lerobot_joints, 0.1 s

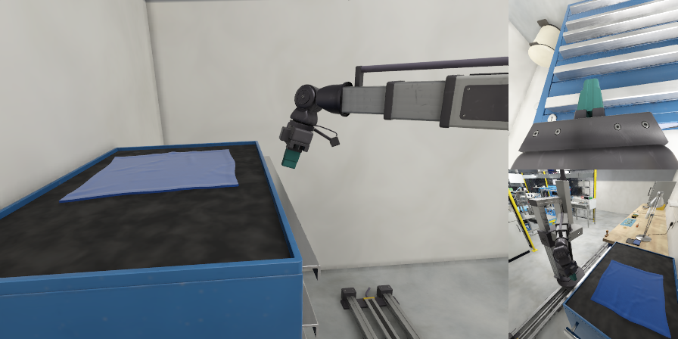R joints 45 87 85 13 -77 -47, 510 -406 932, 31 0 -95, 0 100 0, 0. Torso joints 636. Base. Camera 651 382 1156, -5 -96 -29, -100 6 -4
{"j1.pos": 45.3, "j2.pos": 86.9, "j3.pos": 84.9, "j4.pos": 13.3, "j5.pos": -77.3, "j6.pos": -46.6, "grip.pos": 0, "t1.pos": 636.2, "forward.pos": 0.0, "left.pos": 0.0, "turn_left.pos": 0.0}

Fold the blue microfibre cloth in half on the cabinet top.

{"j1.pos": 45.4, "j2.pos": 86.5, "j3.pos": 84.4, "j4.pos": 13.5, "j5.pos": -77.0, "j6.pos": -46.7, "grip.pos": 0, "t1.pos": 664.3, "forward.pos": 0.1, "left.pos": 0.0, "turn_left.pos": 0.0}
